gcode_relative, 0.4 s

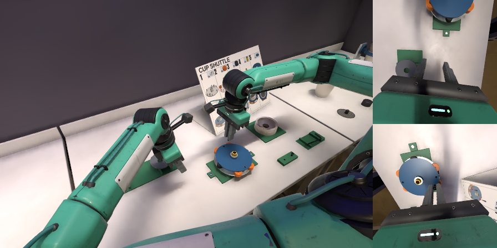R 488 89 966, 0 -1 -100, 100 5 0, 9. L 471 300 947, -3 -35 -94, -100 9 0, 44. Base. Camera 80 485 1471, 68 -36 -64, -47 -88 0

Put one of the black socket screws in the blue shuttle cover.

T1 G91 G1 X4.7 Y8.0 Z-16.8 A0.0 B0.0 C0.0 S6.5
